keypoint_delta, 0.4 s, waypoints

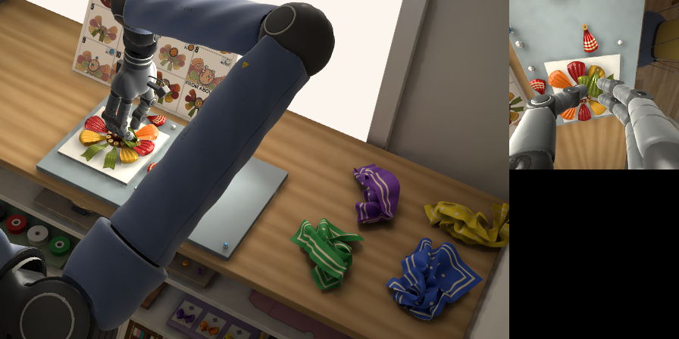R -176 1301 1326, -13 99 -8, -59 -14 -79, 16, tips 0 -23 177, 15 14 179, -15 18 178. Camera 1416, 6 73 68, 100 -8 0

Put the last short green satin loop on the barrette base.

R458503530491497487519502504t500505499i500496498m500496499
